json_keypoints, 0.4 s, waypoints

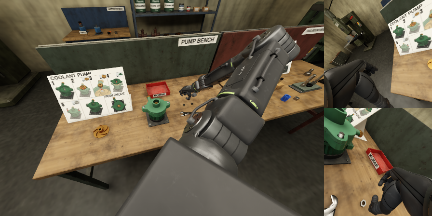R 288 -625 84, 5 -2 -100, 98 -21 5, 15, tips 14 20 91, 14 58 91, 5 37 62, -8 34 55, -18 33 50. L 559 102 305, 0 0 -100, -100 0 0, 81, tips 13 10 103, 18 -89 104, 3 -90 105, -11 -90 102, -24 -88 86. Base. Head -56 48. Camera 97 -67 599, 38 -56 -74, -83 -56 0
{"right": {"points": [282.2, -622.7, 203.6, 271.6, -621.2, 82.8, 305.4, -628.4, 84.7], "thumb": [14.1, 20.1, 90.7], "index": [14.1, 58.2, 91.2], "middle": [5.5, 36.5, 62.5], "ring": [-7.9, 34.1, 55.4], "little": [-17.5, 32.9, 49.9]}, "left": {"points": [559.0, 102.2, 425.2, 508.5, 102.4, 305.3, 609.1, 102.4, 305.2], "thumb": [12.6, 10.3, 103.3], "index": [17.7, -89.1, 104.2], "middle": [3.3, -89.6, 105.2], "ring": [-10.6, -90.1, 102.1], "little": [-23.7, -87.9, 85.7]}, "base": [0.0, 0.0, 0.000], "head": [-0.970, 0.830]}

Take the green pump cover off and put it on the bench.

{"right": {"points": [311.9, -574.0, 292.3, 299.6, -568.9, 171.8, 330.9, -582.5, 172.9], "thumb": [14.2, 20.1, 90.9], "index": [14.0, 58.5, 91.2], "middle": [5.5, 36.6, 62.3], "ring": [-7.9, 34.2, 55.5], "little": [-17.3, 32.8, 49.2]}, "left": {"points": [559.4, 101.9, 425.1, 508.8, 102.1, 305.3, 609.4, 102.1, 305.0]}, "head": [-0.969, 0.830]}
